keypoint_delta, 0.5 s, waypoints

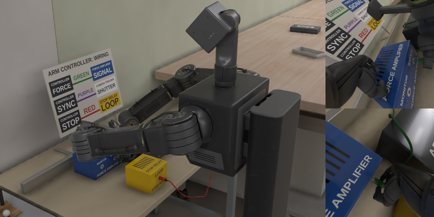R -189 881 1506, -47 80 -38, 49 59 64, 4, tips 14 27 90, 15 50 91, 6 37 57, -9 35 51, -18 33 47. L -298 828 1496, -4 99 13, 27 14 -95, 14, tips 14 -21 88, 14 -58 91, 5 -37 62, -8 -34 55, -18 -33 50. Base. Camera 1736, 0 39 92, 100 1 0

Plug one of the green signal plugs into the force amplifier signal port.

R500500501498497496503504503t501496501i499505500m499499506r500499503l500500501 L500509499501501498499500506t503504504i500499501m500500500r500500499l500500500 B500500500
